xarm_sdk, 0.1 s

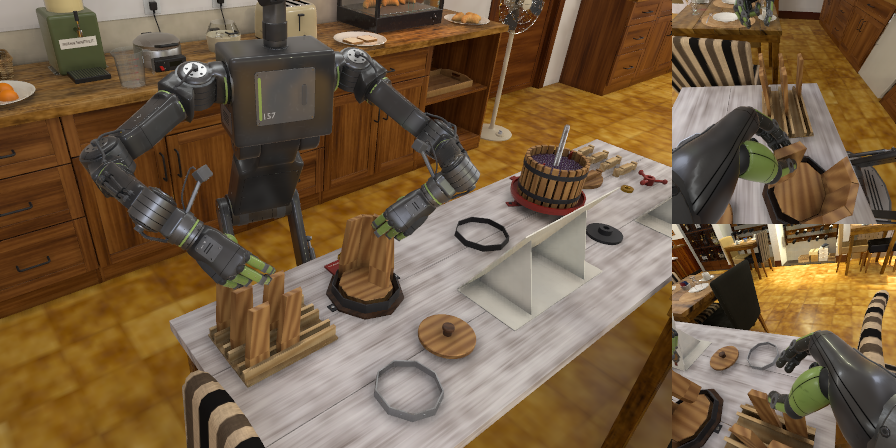R 589 -229 1051, -20 68 -71, 97 26 -3, 34, tips 15 23 124, 23 71 126, 6 71 125, -10 40 66, -21 39 60. L 478 100 999, -61 -14 -78, -38 92 13, 8, tips 15 -35 125, 21 -58 123, 4 -58 120, -10 -40 66, -21 -39 60. Base. Camera 1362 -444 1679, -75 36 -55, 41 91 4
right.set_servo_cartesian([588.8, -228.7, 1050.9, -177.7, -45.0, 103.4])
right.set_gripper_position(297)
right.move_thumb(15.4, 22.5, 124.4)
right.move_index(23.3, 70.8, 125.6)
right.move_middle(6.2, 71.4, 125.2)
right.move_ring(-9.9, 40.0, 66.2)
right.move_little(-21.3, 39.1, 59.8)
left.set_servo_cartesian([478.0, 99.8, 999.5, 170.7, -37.4, -151.8])
left.set_gripper_position(70)
left.move_thumb(15.0, -35.0, 125.4)
left.move_index(20.9, -58.2, 122.5)
left.move_middle(4.4, -57.5, 120.3)
left.move_ring(-10.1, -40.1, 66.3)
left.move_little(-21.4, -39.2, 59.8)
base.move(0.0, 0.0, 0.0)

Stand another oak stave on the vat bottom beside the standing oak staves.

right.set_servo_cartesian([588.8, -228.8, 1050.9, -177.7, -45.0, 103.4])
right.set_gripper_position(300)
right.move_thumb(15.4, 22.7, 124.4)
right.move_index(23.6, 70.4, 125.7)
right.move_middle(6.1, 71.5, 125.2)
right.move_ring(-9.8, 40.1, 66.6)
right.move_little(-20.6, 38.7, 59.4)
left.set_servo_cartesian([478.1, 121.8, 995.9, 170.7, -37.5, -161.2])
left.set_gripper_position(0)
left.move_thumb(15.7, -49.1, 121.2)
left.move_index(20.6, -52.0, 120.2)
left.move_middle(4.4, -52.5, 117.8)
left.move_ring(-10.0, -40.2, 66.5)
left.move_little(-21.1, -39.2, 59.9)
